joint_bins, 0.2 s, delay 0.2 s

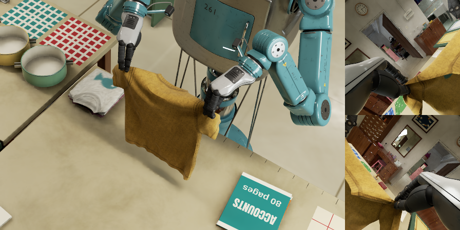R joints 50 14 -28 128 18 -104 28, 500 -96 1144, 33 9 -94, 91 25 34, 0, tips 16 40 126, 22 50 126, 8 50 125. L joints 47 27 -21 131 30 -99 28, 498 168 1144, 33 -9 -94, -91 23 -34, 0, tips 16 -40 125, 22 -52 126, 3 -47 123. Torso joints 354. Base. Camera 1328 477 2166, -57 -29 -77, -54 84 9

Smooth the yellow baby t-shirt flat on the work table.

128 128 128 128 128 128 128 0 128 128 128 128 128 128 128 128 128 128 128 128 128 128 128 128 0 128 128 128 128 128 128 128 128 128 128 128 128 128
